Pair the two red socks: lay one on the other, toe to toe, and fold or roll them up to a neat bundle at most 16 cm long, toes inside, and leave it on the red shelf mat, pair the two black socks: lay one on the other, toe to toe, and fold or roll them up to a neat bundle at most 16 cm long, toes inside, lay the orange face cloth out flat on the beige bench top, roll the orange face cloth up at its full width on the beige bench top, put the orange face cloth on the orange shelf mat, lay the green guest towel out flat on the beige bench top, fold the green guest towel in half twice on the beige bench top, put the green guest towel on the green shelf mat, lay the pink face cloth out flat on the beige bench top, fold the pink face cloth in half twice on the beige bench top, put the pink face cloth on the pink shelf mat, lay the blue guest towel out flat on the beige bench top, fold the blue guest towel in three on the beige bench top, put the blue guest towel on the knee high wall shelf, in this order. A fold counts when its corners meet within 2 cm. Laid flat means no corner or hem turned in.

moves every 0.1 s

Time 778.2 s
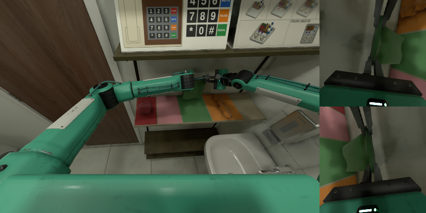C548 R572604399458552574497417556009e647556283 L546604399533552579503583444008e437579334 E500550

hold
hold
hold
hold
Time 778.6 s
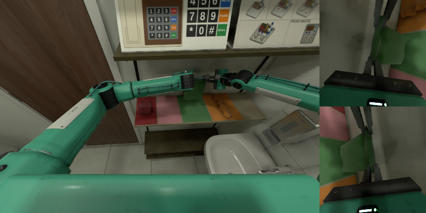C548 R572604400458552574497417556009e647556283 L546604399533552579503583444008e437579334 E500550

hold
hold
hold
hold
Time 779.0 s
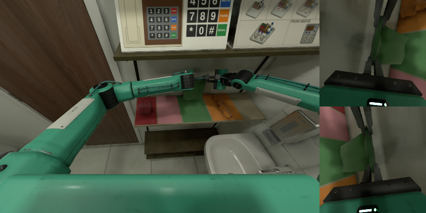C548 R572604400458552574497417556009e647556283 L546604399533552579503583444008e438579334 E500550

hold
hold
hold
hold
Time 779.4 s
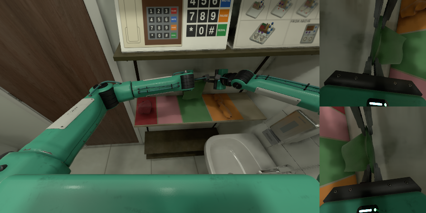C548 R572604400458552574497417556009e647556283 L546604399533552579503583444008e438579334 E500550

hold
hold
hold
hold
